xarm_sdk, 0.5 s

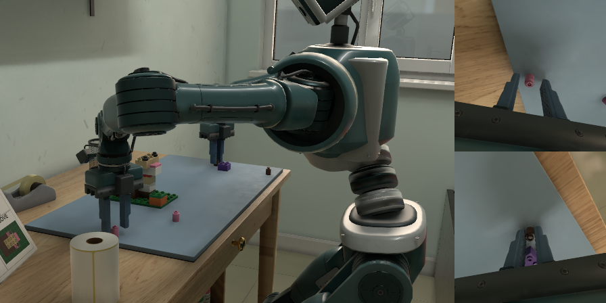R 434 -362 32, 0 0 -100, -42 -91 0, 15. L 419 264 39, 0 -1 -100, -42 -91 0, 34. Base. Camera -134 1160 449, 32 -92 -23, -94 -34 4
right.set_servo_cartesian([434.4, -362.3, 32.4, -180.0, 0.2, -24.8])
right.set_gripper_position(119)
left.set_servo_cartesian([419.5, 264.4, 39.3, 179.8, -0.2, -24.8])
left.set_gripper_position(262)
base.move(0.0, 0.0, 0.0)

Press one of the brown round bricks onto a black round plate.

right.set_servo_cartesian([433.9, -363.2, 53.4, -180.0, 0.2, -24.8])
right.set_gripper_position(0)
left.set_servo_cartesian([419.4, 264.5, 38.2, 179.8, -0.2, -24.8])
base.move(-0.1, 0.0, 0.0)
